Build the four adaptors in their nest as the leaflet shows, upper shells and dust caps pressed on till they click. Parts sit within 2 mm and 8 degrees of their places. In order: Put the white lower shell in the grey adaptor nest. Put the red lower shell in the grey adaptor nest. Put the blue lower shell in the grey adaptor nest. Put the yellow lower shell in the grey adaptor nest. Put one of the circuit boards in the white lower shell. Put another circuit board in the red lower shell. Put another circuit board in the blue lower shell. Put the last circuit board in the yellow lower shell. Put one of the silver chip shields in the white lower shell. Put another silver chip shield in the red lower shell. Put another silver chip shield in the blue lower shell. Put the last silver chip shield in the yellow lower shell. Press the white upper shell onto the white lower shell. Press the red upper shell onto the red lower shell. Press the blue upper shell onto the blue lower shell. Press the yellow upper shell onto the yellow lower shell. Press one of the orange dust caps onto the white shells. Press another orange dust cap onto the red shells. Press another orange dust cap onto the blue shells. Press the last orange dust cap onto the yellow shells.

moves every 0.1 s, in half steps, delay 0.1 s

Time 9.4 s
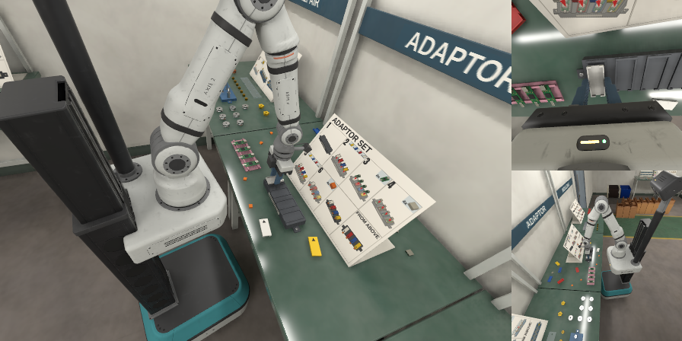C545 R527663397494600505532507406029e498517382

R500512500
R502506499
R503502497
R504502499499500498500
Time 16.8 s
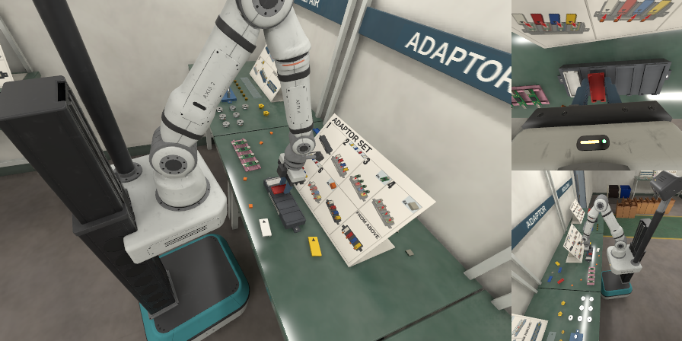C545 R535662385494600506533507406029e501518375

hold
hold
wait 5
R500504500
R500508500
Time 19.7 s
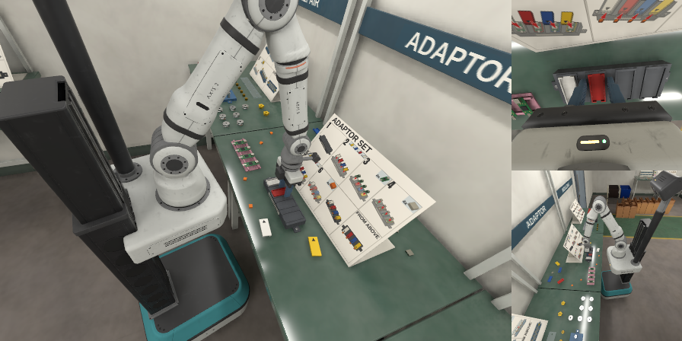C545 R535666385499600500533500406038e503520378

R500466510500504500508
R502452540502514499500
R505452576500526500500
R511458605500536500500
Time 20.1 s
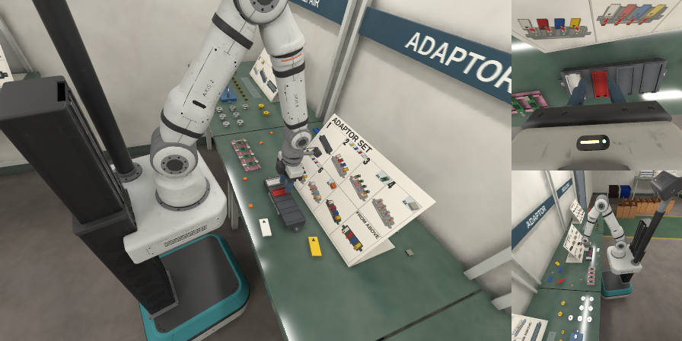C545 R536658391500600500526500404046e495515380

R516466621500542500500
R522476624501546502500
R527486625501548502500
R534492624503548500500
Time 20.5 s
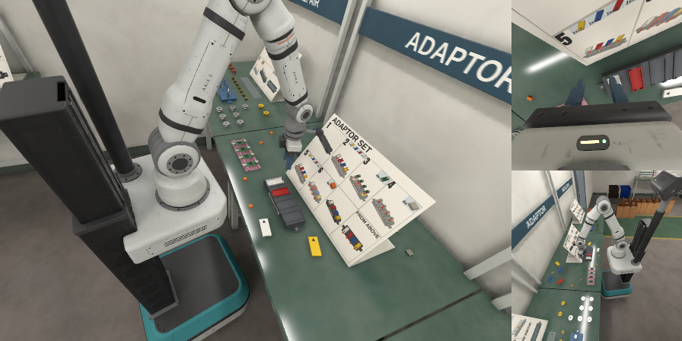C545 R539652412500600500500500400046e493516388

R542496624503548500500
R549498620501548502500
R556502619500550500500
R562506614502550499500
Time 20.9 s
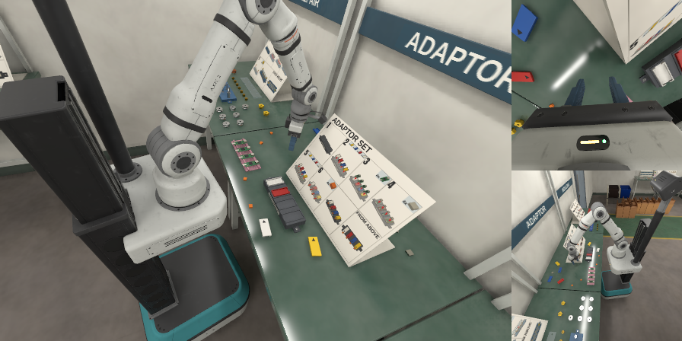C545 R547651438499600500466500406046e498523401

R567510611502548499500
R573514603502548499500
R578518599502548499500
R583520595503548500500
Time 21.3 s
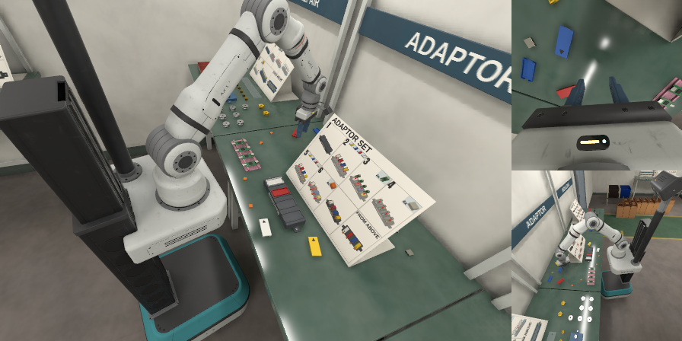C545 R561652462500600500435500424046e506536414

R586524593503546500500
R585530583502542499500
R584536574500540500500
R575542560502534499500
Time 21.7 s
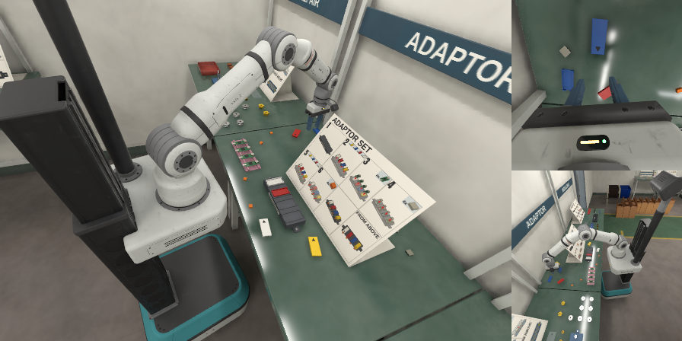C545 R578657481499600500413500450046e517558425

R562548545502526499500
R539544525502516499500
R519538510
R508524501
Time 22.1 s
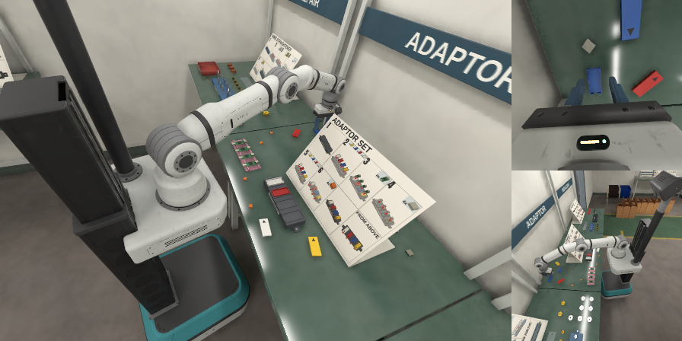C545 R590666491499600501405499468046e524586430

R503514497
hold
hold
hold
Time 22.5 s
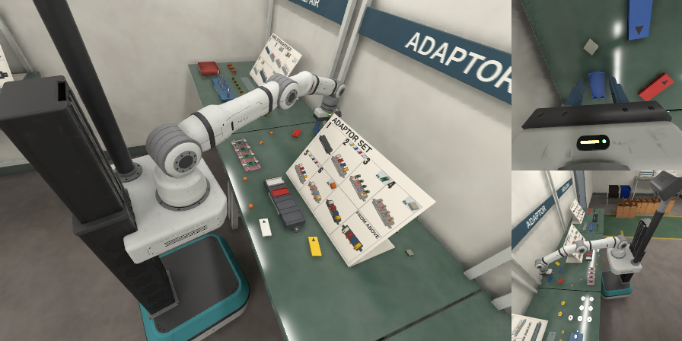C545 R591670491500600501405500468046e525590431

hold
hold
R497504500499502498500
R497510500499502498495
R498510501
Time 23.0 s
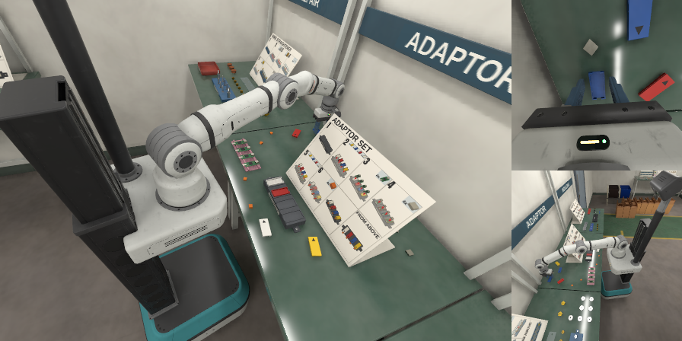C545 R591670491500600501405500469046e524590431

R500508500
hold
R499502498
R500500500500500500496
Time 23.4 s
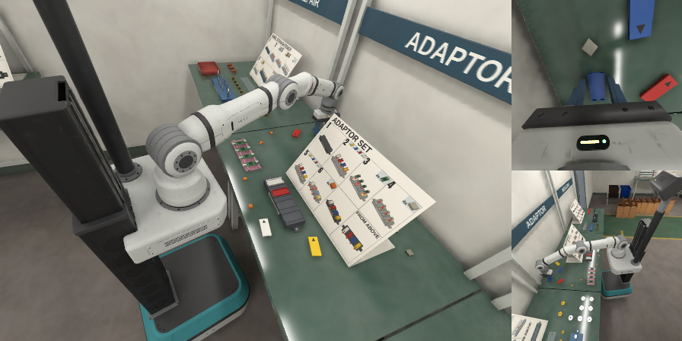C545 R591672491500600501405500469041e524590431

hold
hold
hold
R499498498500500500463
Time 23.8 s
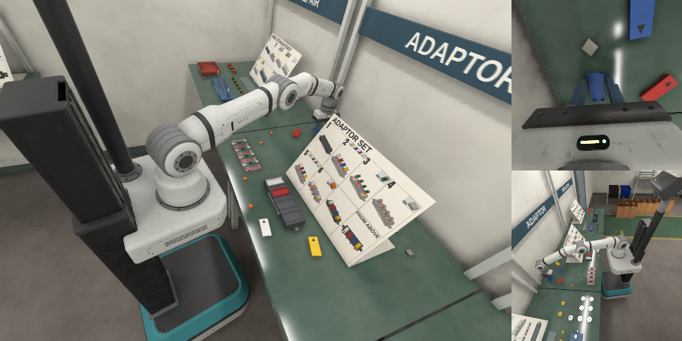C545 R591672491500600500405500469037e524591431

hold
R500500500
hold
R500500500
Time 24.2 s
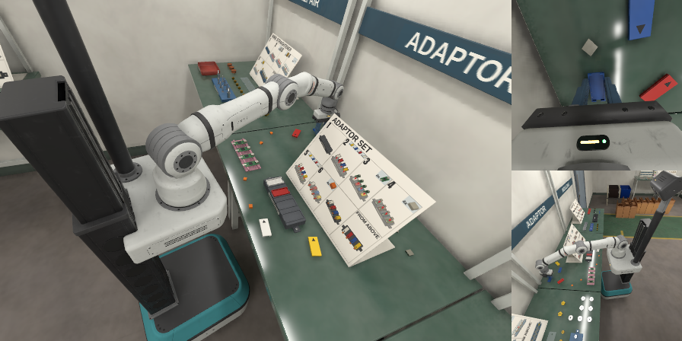C545 R591672491500600500405500469029e524590431

hold
hold
R497484497
R492466494500498500500
R472452482501490502500
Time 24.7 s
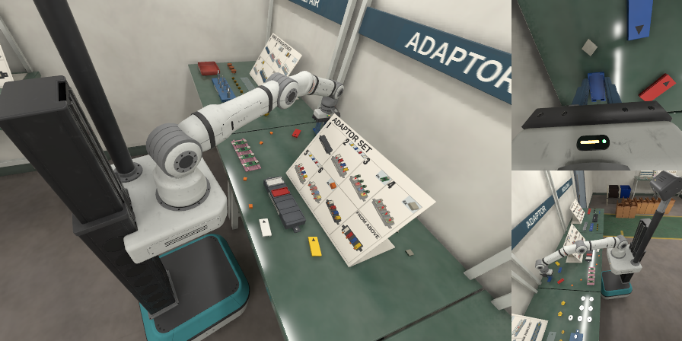C545 R591670491500600500405500469029e524589431

R451448468501482502500
R431446450501474502500
R416452435501468502500
R409460420500462503500
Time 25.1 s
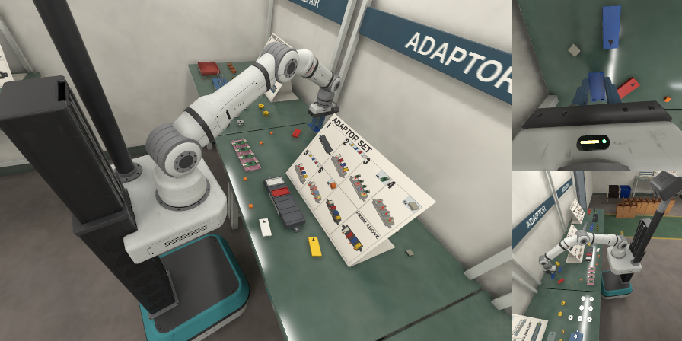C545 R580660483500600502411501455029e519566427

R407466411500460503500
R410472406501458502500
R416478401501458502500
R424482397500456503500
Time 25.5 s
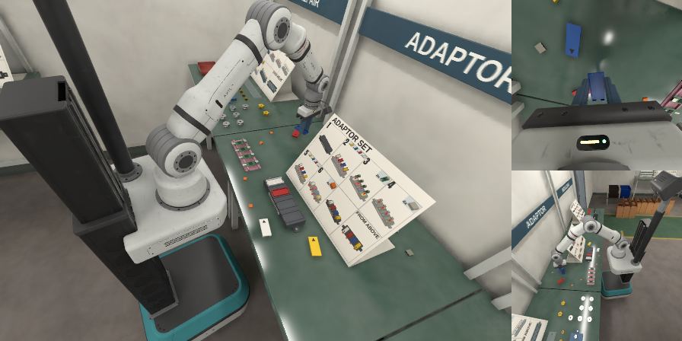C545 R561653465499600503428501431029e508540416

R431486394500456503500
R437490388501454502500
R445492382501454502500
R454496377501454502500
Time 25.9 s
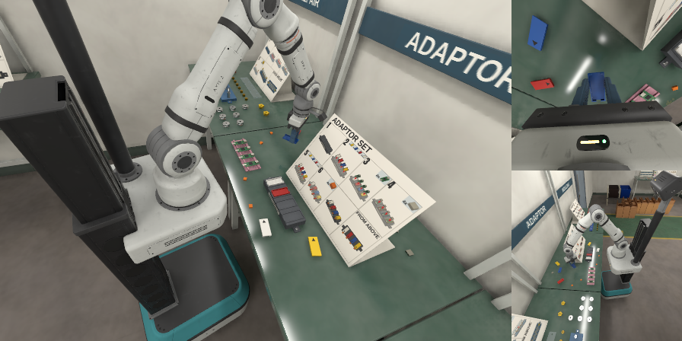C545 R546650442497600504454502411029e499525403

R463498378501454502500
R471502376501456502500
R477504374501456502500
R486508372503456500500
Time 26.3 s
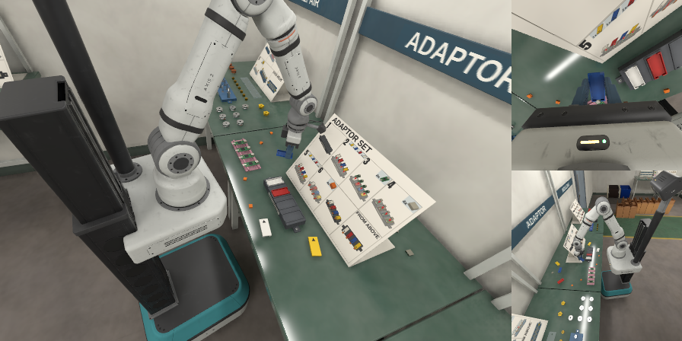C545 R539650416495600505485504401029e493517389

R493510371502458499500
R502516372502460499500
R508524374500460500500
R510532389500466500500
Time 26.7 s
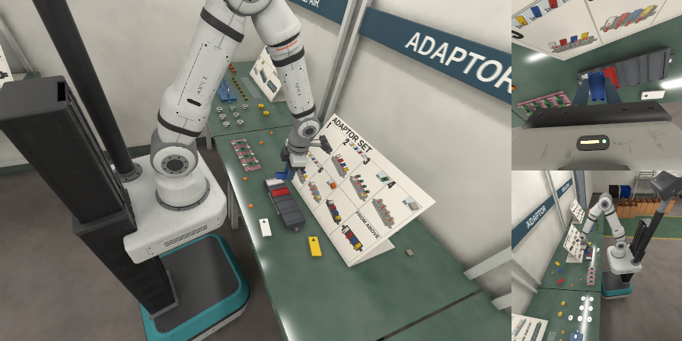C545 R537652389495600506515507401029e493514376

R510538411500472500500
R509538441500482500500
R509534470500492500500
R506526488
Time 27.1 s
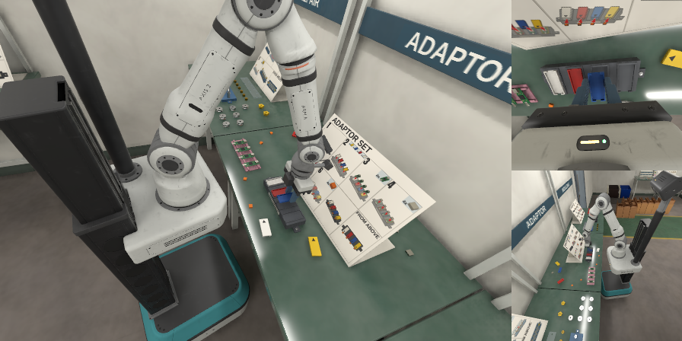C545 R539660373493600506532508406029e501517368

R503514497499498498500
R500506500
R500502500500500500500
hold
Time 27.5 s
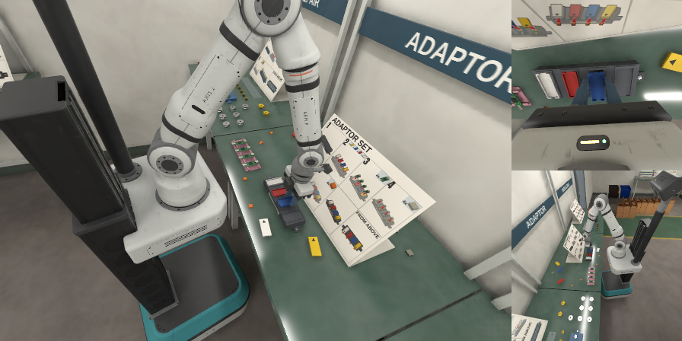C545 R539663372494600505533507406029e504519367

hold
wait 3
R500504503
R500508503
R498508501
